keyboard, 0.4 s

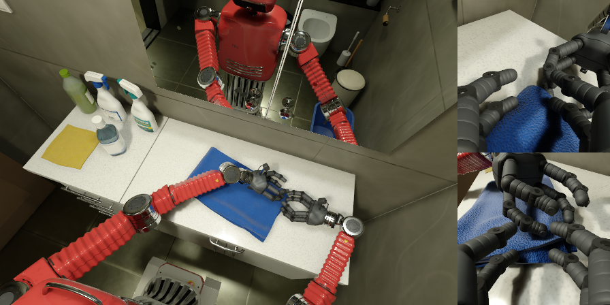R 273 887 282, -83 28 47, 54 23 81, 35, tips 18 -25 147, 18 26 146, -18 25 147, -18 -26 146. L 259 880 336, 92 37 -10, 3 -33 -94, 36, tips 18 26 146, 18 -27 147, -18 -26 146, -18 26 146. Camera 922, 4 87 49, 100 -5 0

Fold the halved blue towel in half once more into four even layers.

L> a10 r7 w6
